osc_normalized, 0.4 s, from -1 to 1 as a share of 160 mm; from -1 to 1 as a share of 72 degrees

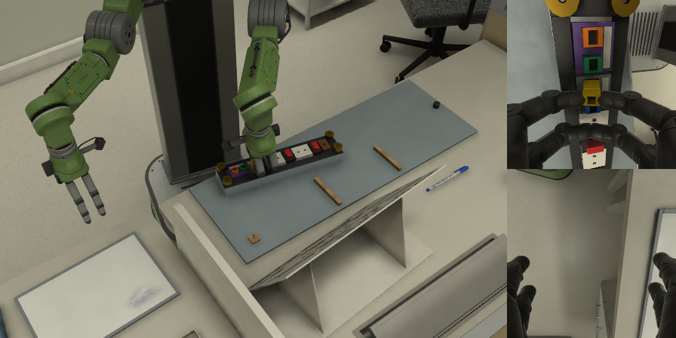R 407 -428 92, 0 0 -100, 97 25 0, 126, tips 18 -74 147, 18 74 147, -18 74 147, -18 -74 147. L 453 12 68, -19 13 -97, -98 5 20, 11, tips 19 13 130, 18 -14 130, -18 -6 130, -18 6 130. Base. Camera 1370 -361 1129, -63 24 -74, 37 93 -2

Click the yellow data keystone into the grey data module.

[0.000, 0.000, 0.000, 0.000, 0.000, 0.000, -1.00, 0.000, 0.000, 0.000, 0.000, 0.000, 0.000, 0.000, 0.000, 0.000, 0.000, 0.000, 0.000, -0.002, -0.004, -0.001, 0.070, -0.068, 0.000, 1.00, 0.000, 0.000, 0.000, 0.000, 0.000, 0.000, 0.000, 0.000, 0.000, 0.000, 0.000, 0.000, 0.000, 0.000, 0.000]
